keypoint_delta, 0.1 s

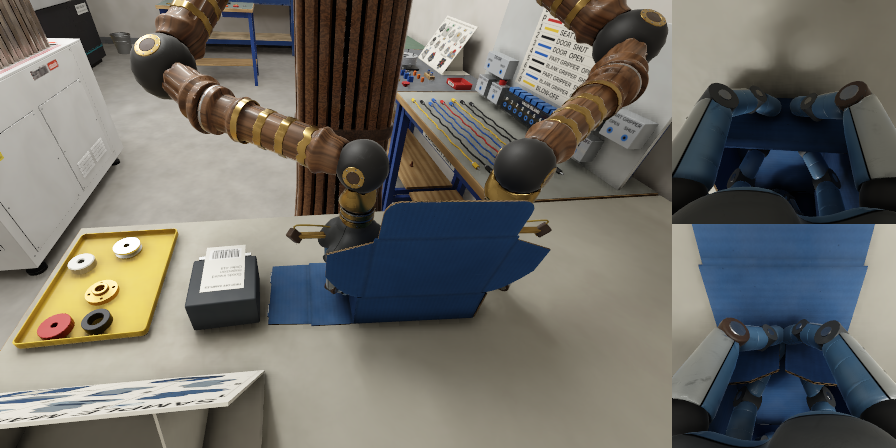R 56 530 433, 1 100 0, 63 0 77, 4, tips 0 -12 176, 10 -1 175, -1 12 176, -10 1 175. L 293 512 445, -1 100 6, 77 5 -63, 25, tips 0 23 172, 21 3 171, -3 -21 172, -21 -4 172. Base. Camera 549, 4 64 76, 100 -6 0

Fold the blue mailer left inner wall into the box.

R499513500503501505497501498t500516490i475501482m501474481r524498483 L503511500489499513516500490t500494498i489498495m503513492r514504492 B500500500
